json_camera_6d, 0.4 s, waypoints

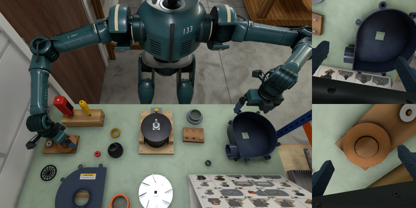R -431 172 836, 1 49 87, -87 -42 25, 107. L 388 25 724, 1 50 87, 100 1 -1, 110. Base. Camera 1635, -1 -50 -87
{"right": {"position": [-0.431, 0.172, 0.836], "rotation": [-0.490, 0.760, -0.427, -0.872, -0.422, 0.248], "gripper": 0.107}, "left": {"position": [0.388, 0.025, 0.724], "rotation": [0.018, -0.868, 0.497, 1.000, 0.013, -0.014], "gripper": 0.110}, "base": [0.000, 0.000, 0.000]}

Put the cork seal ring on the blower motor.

{"right": {"position": [-0.438, 0.190, 0.867], "rotation": [-0.501, 0.753, -0.425, -0.865, -0.432, 0.255], "gripper": 0.107}, "left": {"position": [0.388, 0.025, 0.724], "rotation": [0.018, -0.868, 0.497, 1.000, 0.013, -0.014], "gripper": 0.110}, "base": [0.000, 0.000, 0.000]}
